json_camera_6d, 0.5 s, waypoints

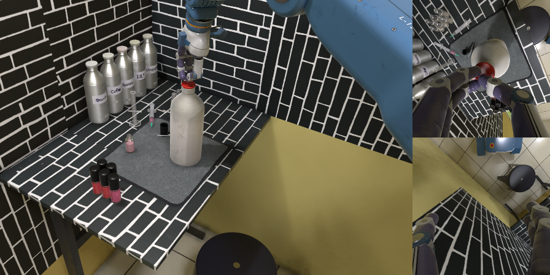R 576 -237 804, -7 80 60, -96 12 -26, 126, tips 0 -75 146, 12 74 147, -12 74 147. L -46 -157 904, -18 64 75, 43 73 -53, 0, tips 0 4 143, 12 -8 147, -12 -8 147. Camera 703, 7 -79 -61
{"right": {"position": [0.576, -0.237, 0.804], "rotation": [0.276, 0.595, -0.755, -0.959, 0.116, -0.259], "gripper": 0.126, "thumb": [0.000, -0.075, 0.146], "index": [0.012, 0.074, 0.147], "middle": [-0.012, 0.074, 0.147]}, "left": {"position": [-0.046, -0.157, 0.904], "rotation": [0.886, -0.223, 0.406, 0.426, 0.735, -0.528], "gripper": 0.000, "thumb": [0.000, 0.004, 0.143], "index": [0.012, -0.008, 0.147], "middle": [-0.012, -0.008, 0.147]}}

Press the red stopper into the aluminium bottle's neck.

{"right": {"position": [0.576, -0.237, 0.804], "rotation": [0.276, 0.595, -0.755, -0.959, 0.116, -0.258], "gripper": 0.126, "thumb": [0.000, -0.075, 0.146], "index": [0.012, 0.074, 0.147], "middle": [-0.012, 0.074, 0.147]}, "left": {"position": [-0.043, -0.153, 0.905], "rotation": [0.886, -0.223, 0.406, 0.426, 0.735, -0.528], "gripper": 0.000, "thumb": [0.000, 0.004, 0.143], "index": [0.012, -0.009, 0.147], "middle": [-0.012, -0.009, 0.146]}}
